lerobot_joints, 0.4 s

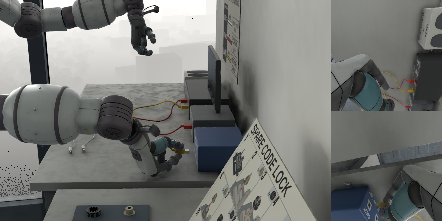R joints 42 25 -10 55 67 -66 123, 866 -344 48, 71 69 -14, -18 -1 -98, 0, tips 24 43 153, 24 71 155, 8 56 79. L joints 48 35 -16 65 81 -93 127, 800 338 215, 41 -90 -18, 31 -5 95, 13, tips 21 -35 153, 23 -81 155, 8 -55 93. Torso joints 566. Base. Camera 809 -1551 556, 2 95 -31, 100 -3 -1
{"right_j1.pos": 41.7, "right_j2.pos": 25.2, "right_j3.pos": -9.6, "right_j4.pos": 54.7, "right_j5.pos": 66.7, "right_j6.pos": -66.3, "right_j7.pos": 122.9, "right_grip.pos": 0, "right_thumb_x.pos": 24.0, "right_thumb_y.pos": 43.2, "right_thumb_z.pos": 153.5, "right_index_x.pos": 24.2, "right_index_y.pos": 71.4, "right_index_z.pos": 154.9, "right_middle_x.pos": 8.5, "right_middle_y.pos": 55.9, "right_middle_z.pos": 78.6, "left_j1.pos": 48.4, "left_j2.pos": 35.4, "left_j3.pos": -15.5, "left_j4.pos": 65.5, "left_j5.pos": 81.5, "left_j6.pos": -92.8, "left_j7.pos": 126.6, "left_grip.pos": 11, "left_thumb_x.pos": 21.4, "left_thumb_y.pos": -34.9, "left_thumb_z.pos": 153.4, "left_index_x.pos": 23.0, "left_index_y.pos": -81.1, "left_index_z.pos": 154.7, "left_middle_x.pos": 8.1, "left_middle_y.pos": -54.8, "left_middle_z.pos": 93.1, "t1.pos": 566.4, "forward.pos": 0.0, "left.pos": 0.0, "turn_left.pos": 0.0}

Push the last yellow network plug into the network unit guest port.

{"right_j1.pos": 42.7, "right_j2.pos": 24.8, "right_j3.pos": -9.9, "right_j4.pos": 53.0, "right_j5.pos": 66.5, "right_j6.pos": -65.9, "right_j7.pos": 121.9, "right_grip.pos": 0, "right_thumb_x.pos": 25.0, "right_thumb_y.pos": 54.9, "right_thumb_z.pos": 149.4, "right_index_x.pos": 26.2, "right_index_y.pos": 59.6, "right_index_z.pos": 150.5, "right_middle_x.pos": 8.5, "right_middle_y.pos": 56.0, "right_middle_z.pos": 78.5, "left_j1.pos": 48.5, "left_j2.pos": 35.4, "left_j3.pos": -15.5, "left_j4.pos": 65.3, "left_j5.pos": 81.5, "left_j6.pos": -92.8, "left_j7.pos": 126.5, "left_grip.pos": 11, "left_thumb_x.pos": 21.2, "left_thumb_y.pos": -34.2, "left_thumb_z.pos": 153.6, "left_index_x.pos": 23.3, "left_index_y.pos": -81.6, "left_index_z.pos": 154.8, "left_middle_x.pos": 8.0, "left_middle_y.pos": -54.8, "left_middle_z.pos": 92.9, "t1.pos": 566.4, "forward.pos": 0.0, "left.pos": 0.0, "turn_left.pos": 0.0}
